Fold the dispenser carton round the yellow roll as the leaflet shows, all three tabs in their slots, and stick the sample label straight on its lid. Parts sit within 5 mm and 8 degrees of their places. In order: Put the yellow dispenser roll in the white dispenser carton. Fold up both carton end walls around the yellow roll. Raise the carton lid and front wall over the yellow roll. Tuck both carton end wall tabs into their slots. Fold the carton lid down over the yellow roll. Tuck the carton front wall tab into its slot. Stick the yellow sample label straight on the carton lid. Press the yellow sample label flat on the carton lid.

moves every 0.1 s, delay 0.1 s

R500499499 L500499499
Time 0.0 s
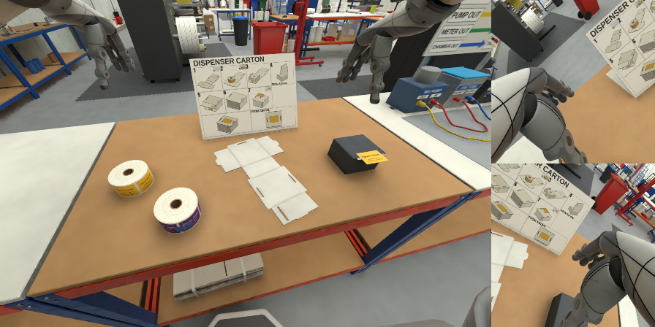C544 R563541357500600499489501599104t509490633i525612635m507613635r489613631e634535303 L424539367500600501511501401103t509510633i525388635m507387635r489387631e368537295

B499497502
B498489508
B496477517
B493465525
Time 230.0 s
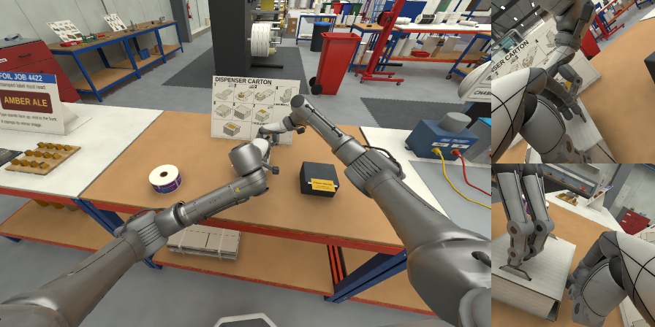C544 R518631408472594482405476521000t522547587i518556636m507547580r489544571e583587331 L518624383513593534472536411054t511499633i525428636m507428635r490444629e433618303

R498496496
R498495496
Ri500500499e499495502
R498495496
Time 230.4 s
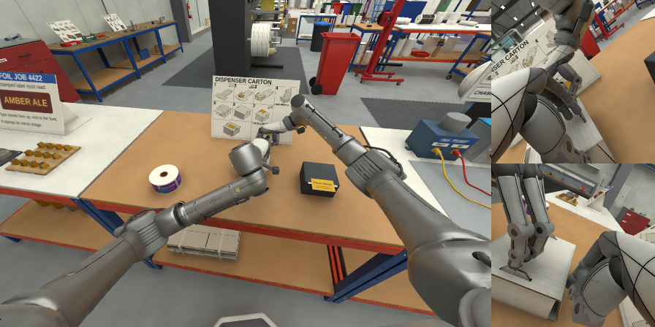C544 R518630408472594482405475521000t522547587i518556636m507547580r489544571e583587331 L518624383513593534472536411055t510499633i525428636m507428635r490444629e433618303

hold
hold
R498497496i500501500
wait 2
Ri500501500
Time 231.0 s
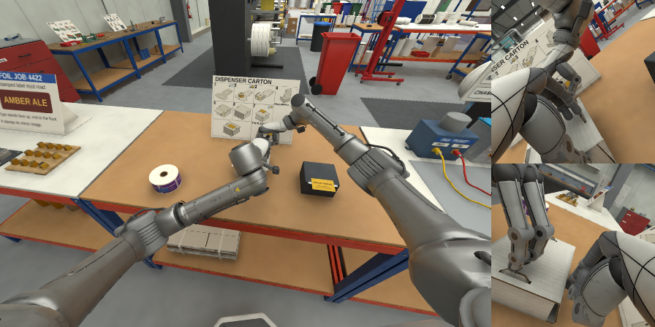C544 R518629408472594482405475521000t522547587i518554635m507547580r489544571e584586331 L518623383512593534472536411055t510500633i525428636m507428635r490444629e433618303

hold
hold
R498497496
hold
R498496495
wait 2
R498497496
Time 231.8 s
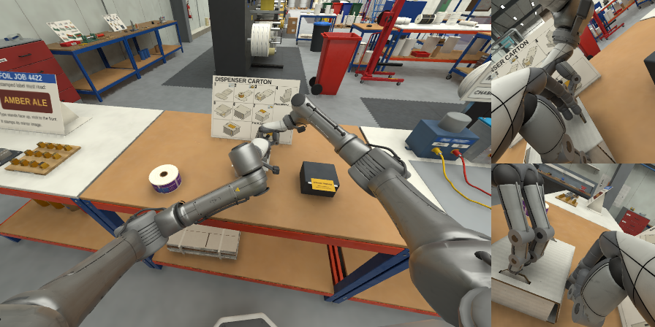C544 R518629407472594482405475522000t522547587i518555635m507547580r489544571e585586331 L518623383512593534472536411056t510500633i525428636m507428635r490444629e433618304

R498496496
hold
hold
hold
hold
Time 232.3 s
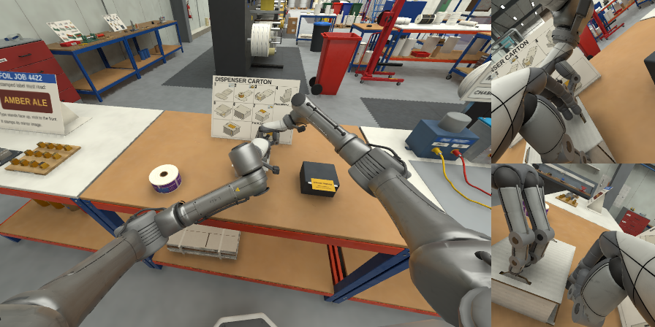C544 R518628407472594482405475521000t522547587i518554635m507547580r489544571e585586331 L518623383512593534472536411056t510500633i525428636m507428635r490444629e433618304

R498498496
hold
R499498496
R498498496
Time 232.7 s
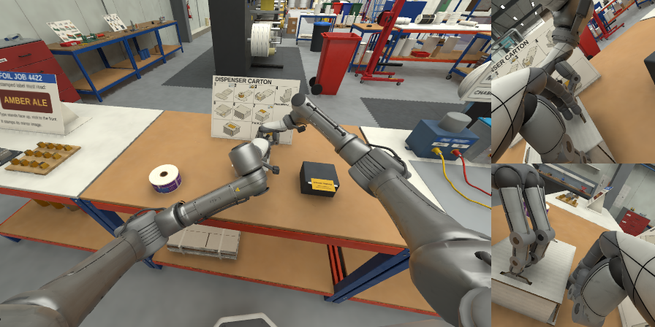C544 R518628407471594482405475521000t522547587i518554635m507547580r489544571e585586331 L518623383512593534472536411056t510500633i525428636m507428635r490444629e433618304

R498498495
Ri500501500
R498498496
R498499496
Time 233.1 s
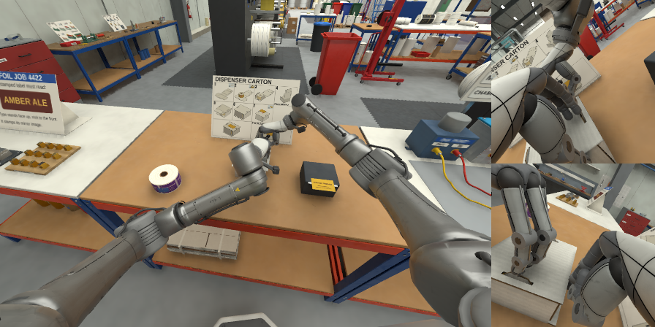C544 R518628407471594482405475521000t522547587i518554635m507547580r489544571e586587331 L518623383512593534472536411056t510500633i525428636m507428635r490444629e433618304

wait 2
R498499496
R498500496
R498501496
R498501496
R498502496
hold
R498503496
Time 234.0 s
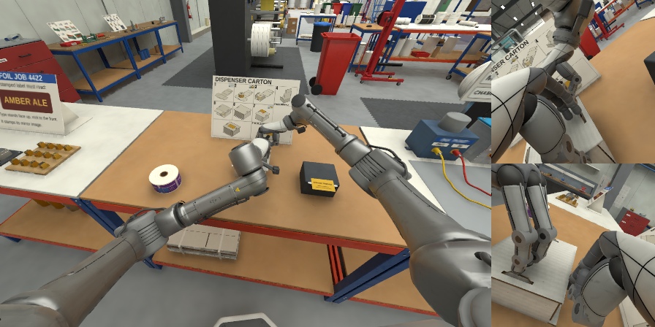C544 R518629407471594482406475521000t522547587i518554635m507547580r489544571e586587331 L518623383513593534472536411056t510500633i525428636m507428635r490444629e433618304

hold
R499503496
R499503497
Ri500502500
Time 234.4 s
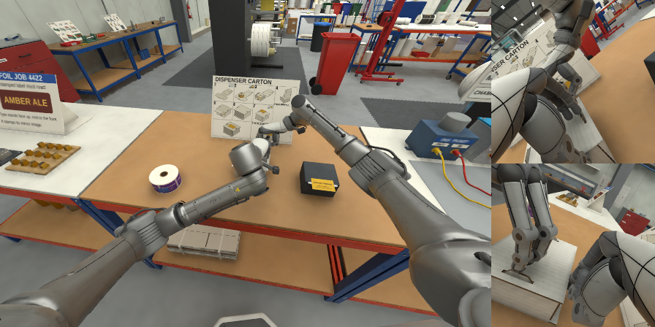C544 R518630407471594482406475521000t522547587i518554635m507547580r489544571e585587331 L518623383513593534472536411056t510500633i525428636m507428635r490444629e433618304

R498503497
hold
R499503497
hold
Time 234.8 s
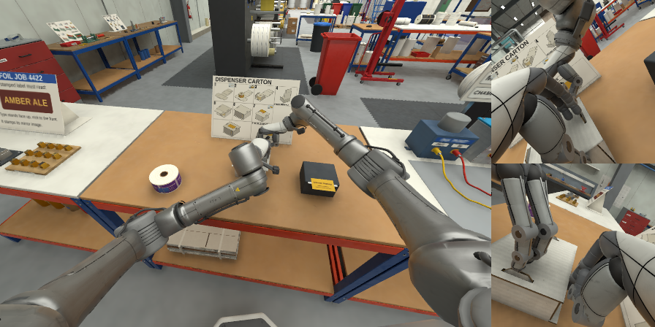C544 R518630407471594482406475521000t522547587i518554635m507547580r489544571e585587331 L518623383513593534472536411056t510500633i525428636m507428635r490444629e433618304

hold
Ri500503500
hold
L499500501501499500500
Ri499504500 L498500502501496500500e498495504
L496500502502493500500e496491507
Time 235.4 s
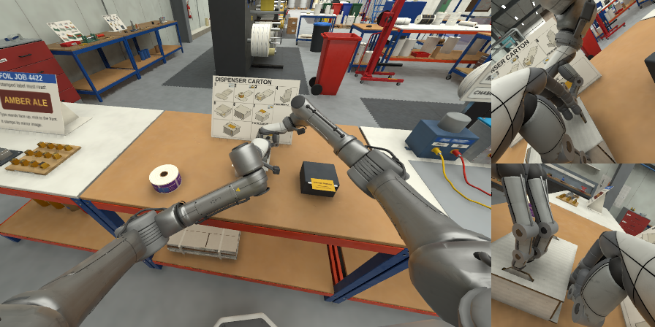C544 R518630407471594482406475521000t522547587i518554635m507547580r489544571e585587331 L518623383512593534473536411056t510500633i525428636m507428635r490444629e433618304

L495500503501491500500
L496501503499491500500
L497501503497492501500
L497502504496493501500
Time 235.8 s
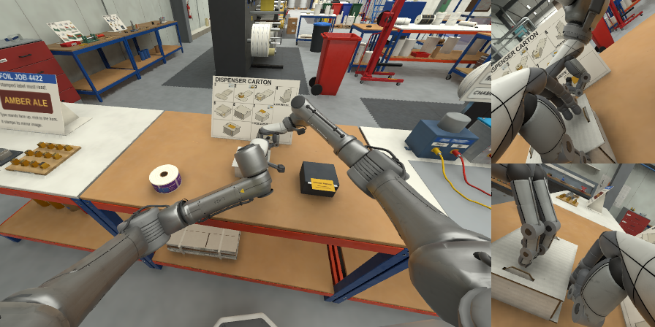C544 R518630407471594482406475521000t522547587i518554635m507547580r489544571e585587331 L516624384508594534485535408056t510500633i525428636m507428635r490444629e434616306

L498502504495495501500
L498502503495497502500
L498502503496499502500
L499502502497500501500
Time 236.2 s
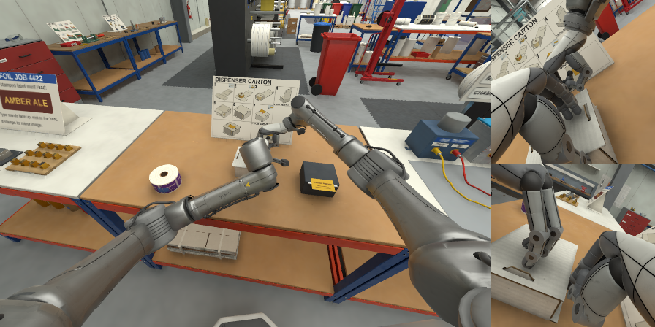C544 R518631407471594482405475521000t522547587i518554635m507547580r489544571e585587331 L516625385503596527490527404056t510500633i525428636m507428635r490444629e439615307

L499501502498500500500
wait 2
Ri499504501 Li500499500
R498501498 Lm499500501
Li500498499
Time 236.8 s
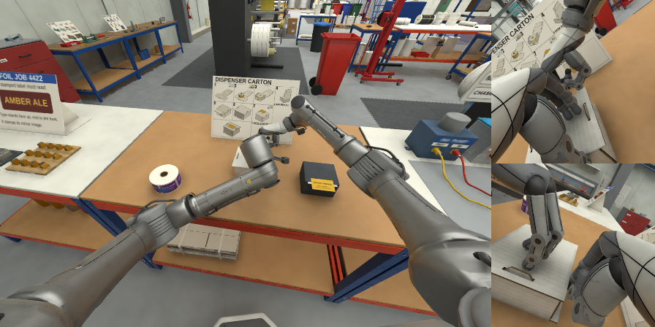C544 R518631407471594482405475521000t522547587i518554635m507547580r489544571e585587331 L516625385503597524490524403056t510501633i525428636m507428635r490444629e440614308

R498501498i499504501 L498501502500500500500i500499500
R498501499 Li500501500
R499502499
Ri500502500
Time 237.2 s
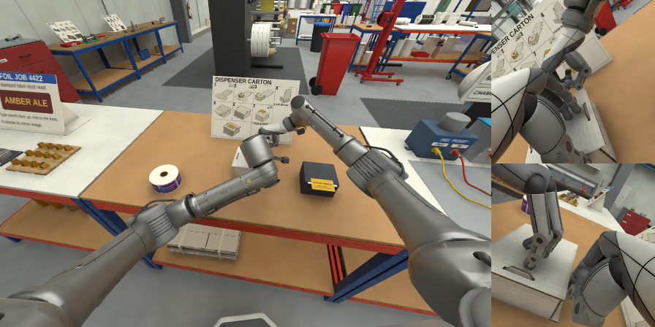C544 R518631407471594482405475521000t522547587i518555636m507547580r489544571e584587332 L516625385503597524490524403057t510500633i525427635m506428636r490444629e440614308

R499501499i500501500 L498502501499500500500
R498500499500500500500
R499500499
R499500499i500502500 Lm501500500
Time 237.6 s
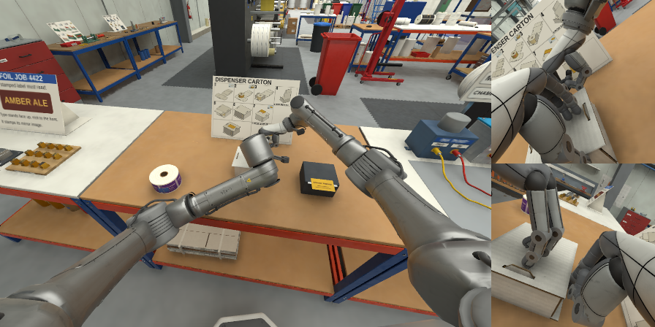C544 R518631408471594482405475521000t522547587i518555635m507547580r489544571e583587332 L516625385503597523490524403056t510500633i525428635m506428635r490444629e440614308

R499500499
R499500499 L498502501499500500500m502500499
R499500499
R499500499 L498502500499500500500i500499500
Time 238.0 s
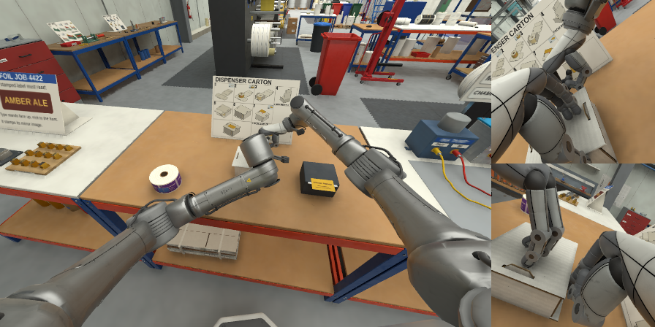C544 R518632408471594482406475521000t522547587i518554635m507547580r489544571e583587332 L516625385503597523490523403056t510500633i525428635m507427635r490444629e440614308

L498502500m500500501
Ri499504501
hold
Li500501500m498500501
R499500499 Lm497500501
R499500500 Li500501501m497500502
Lm497500502
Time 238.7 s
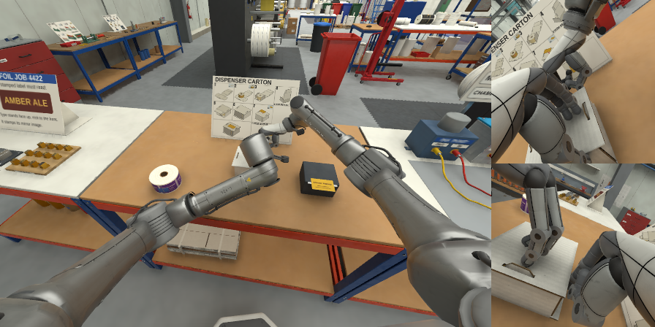C544 R518632408471594482405475521000t522547587i518554635m507547580r489544571e583587332 L516625385503597523490523403055t510499633i525428635m506428635r490444629e440614308

R499499500 Lm499500502
Li499500500m501499501
L498503500
R500500500i500499500
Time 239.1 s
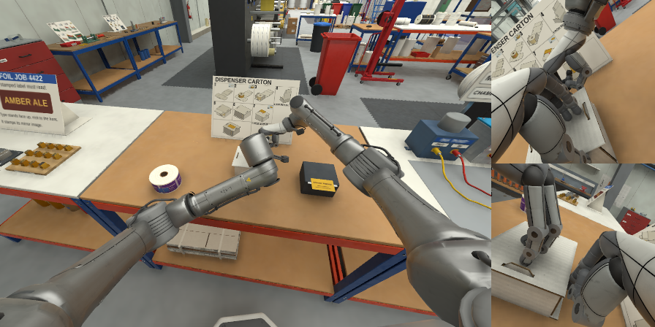C544 R518632409471594482405475521000t522547587i518554635m507547580r489544571e582587333 L516625386503597523490523403054t511499633i524428636m505428636r490444629e440613308

hold
R500499500i500498499
hold
R499499499i500498499
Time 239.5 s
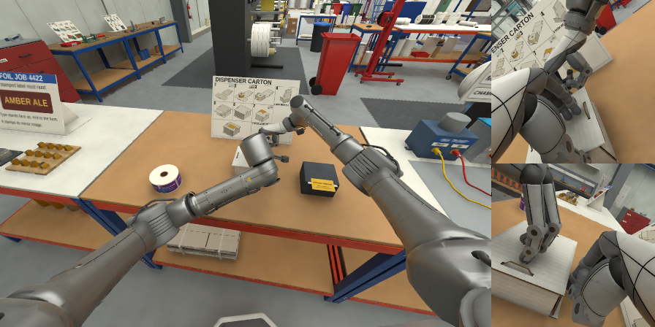C544 R518632409471594482406475521000t522547587i518552635m507547580r489544571e581586333 L516625386503597523490523403054t511498633i524428636m506427636r490444629e440613308

Ri500499500
Ri500498500
hold
Ri500499500
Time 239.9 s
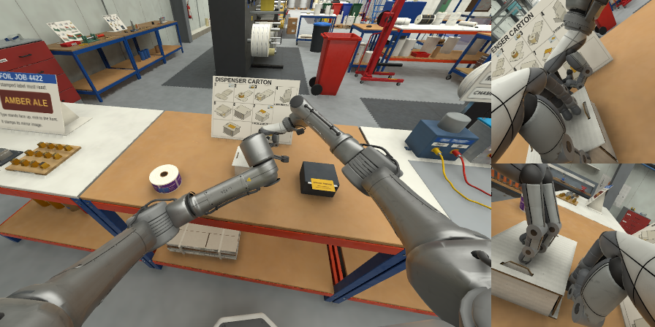C544 R518632409471594482405475521000t522547587i519551634m507547580r489544571e581586333 L516625386503597523490523403054t511498633i524428636m506427636r490444629e440613308

L499503500498500500500
L499503500497500501500
Ri500501500
L499504500497500500500i501500499m501501499e500496503
L499505501497500500500i502498499m502501499
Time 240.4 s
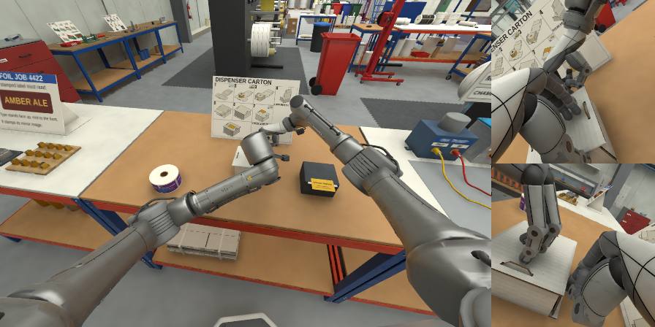C544 R518632409471594482405475521000t522547587i519550634m507547580r489544571e581586333 L516625386502598521490522403054t511498633i524428636m506427636r490444629e441613309

R499500498 L499505501497500501500i503498499m503501499
Lm502501499
L500504500498501500500m501501500
R499500498i499503501 Li500500501m499501502
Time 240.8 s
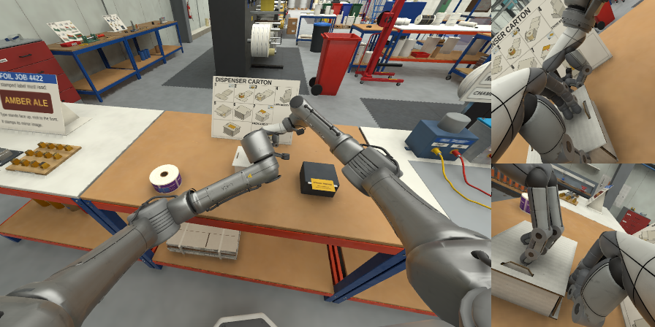C544 R518632409471594482405475521000t522547587i519549634m507547580r489544571e581586333 L516625386502598519491519402054t511498633i526427634m508428634r490444629e441612310

R499500497i499504501
Li498501501m498499502
R499501498i499504501 Li497502501m497498502
Ri499505502 Li497502501m497496502
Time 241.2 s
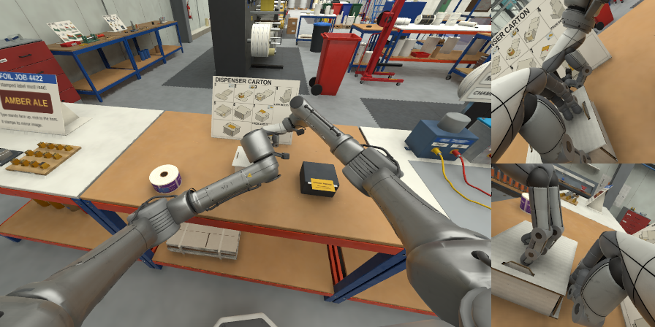C544 R518632409471594482405475521000t522547587i519550634m507547580r489544571e582587333 L516625386502598519490519402054t511499633i526428635m507429635r490444629e441612310

Li497502501
Li498502500m500495502
Li500502499m502496501
R498500498i500501500
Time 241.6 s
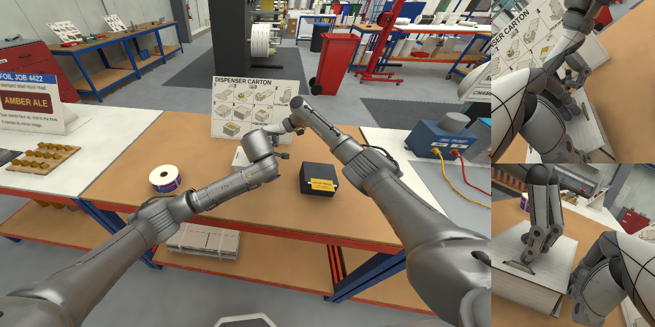C544 R518633409471594482405475521000t522547587i518553635m507547580r489544571e581587333 L516625386503598519489519402054t511499633i523429636m504427636r490444629e440612310

Ri500503501 Li503499499m502501499
Li504499499m502503499
Ri499504501 Lm502504499
R498500497i500501500 Li503499500m502505500
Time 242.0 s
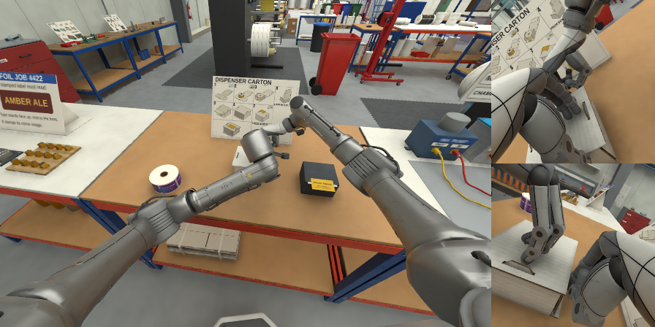C544 R518633409471594482405475521000t522547587i519553635m507547580r489544571e581587333 L516625386502598519490519402055t511499633i525428635m507427635r490444629e441612310

Li500499501m500504500
Ri499505501 Li497499501m499504501
Ri499505502
R498500497i500499500 L498505499i497501500m498498501
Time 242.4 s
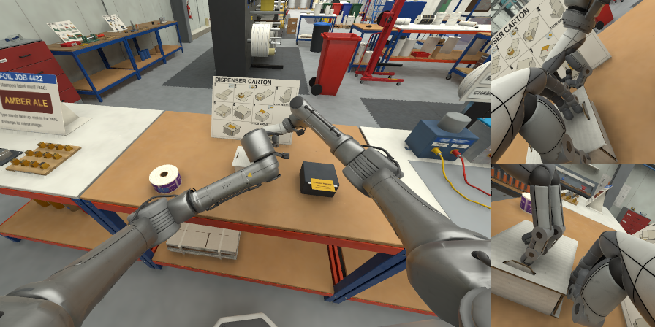C544 R518633409471594482405475521000t522547587i518554635m507547580r489544571e582587332 L516625386502598519490519402054t511499633i527427635m508429635r490444629e441611310

Li497502500m497497501
R497501497i500497499 Li498503500m497496501
Li499505500m498496501
Ri500501500 Li501505499m500496501
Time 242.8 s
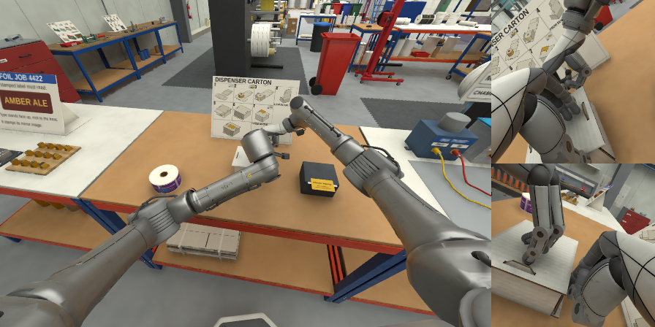C544 R518633409471594482406475521000t522547587i518554635m507547580r489544571e582587332 L516625386502598519489519402055t511499633i523427636m505428635r490444629e441612310

Ri500501500 Li502506499m502497501
hold
Ri499503501 Li501501499m502503500
R498500497i500497499 Lm502506499
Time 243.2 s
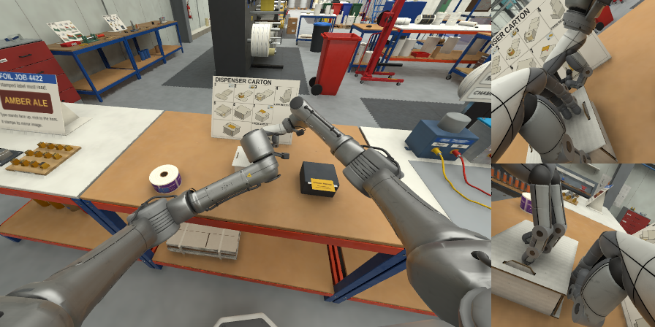C544 R518633409471594482406475521000t522547587i518554635m507547580r489544571e582587332 L516625386503598519490519402055t511499633i525428636m506425636r490444629e441612310

R498499497i501495498 Lm502508499
R497499496i501494498 Li499500500m501509499
Ri500499499 Lm500508499
Ri500498499 Lm498506500
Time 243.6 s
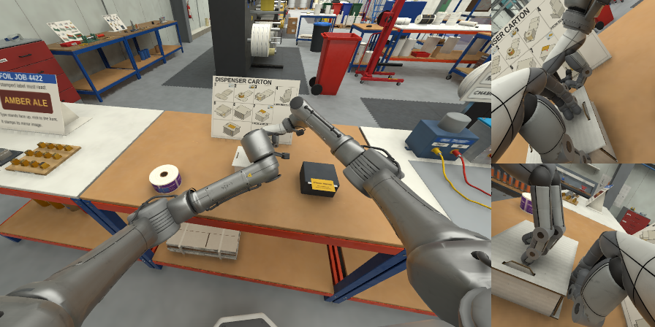C544 R518633408471594482406475521000t522547587i519552634m507547580r489544571e582587332 L516625386502598519490519402054t510499633i525428635m508430635r490444629e441612310

Ri501497499
R498499496
Ri502490496 Lm500495501
Ri501492497 Lm500491501
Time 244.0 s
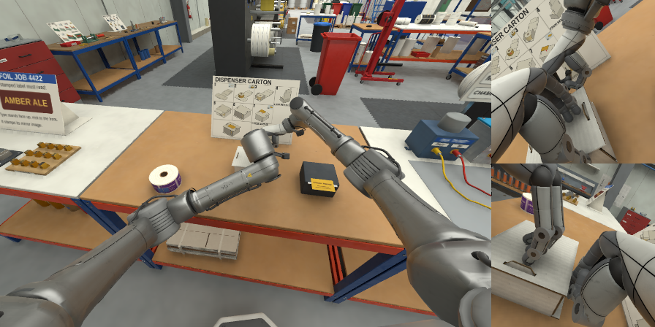C544 R518633408471594482405475521000t522547587i519552634m507547580r489544571e582588332 L516625386502598519489519402053t510499633i524428635m506432635r490444629e441611310

Ri501491497 Li501500501
R499498496i502491496 Lm499490502
Ri502488495
Lm500502500
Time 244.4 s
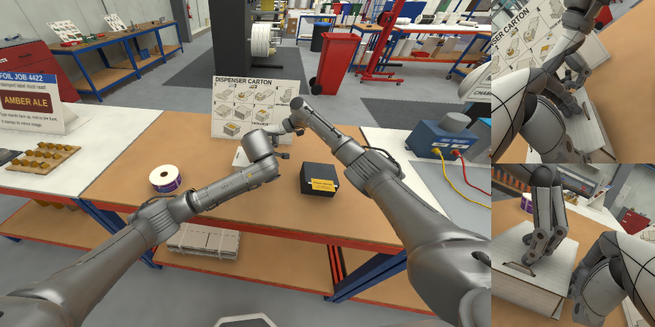C544 R518633408471594482405475521000t522547587i519550634m507547580r489544571e583588332 L516625385503598518490519402058t510499633i525429636m506422636r490444629e441612310

Ri502489495
R499499497i502489495
Ri502490495
R500500497i502492496
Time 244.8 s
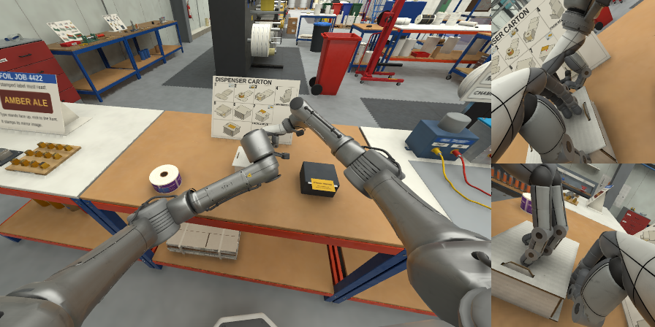C544 R518633408471594482406475521000t522547587i520547633m507547580r489544571e583588332 L516625385503598518490519402056t510499633i526429636m506424636r490444629e441612310

R500501497i501492496 L498506500
Ri501491496
R499501497
Ri501494497
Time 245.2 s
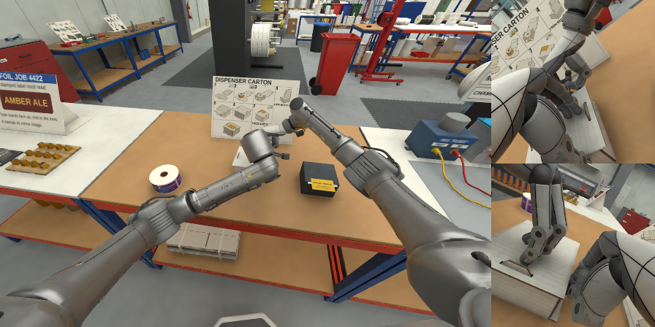C544 R518633408471594482406475521000t522547587i520543631m507547580r489544571e582588332 L516625385503598518489518402056t510500633i526429636m506425636r490444629e441612310

R499501500
R499501500
R500501499
R500501499
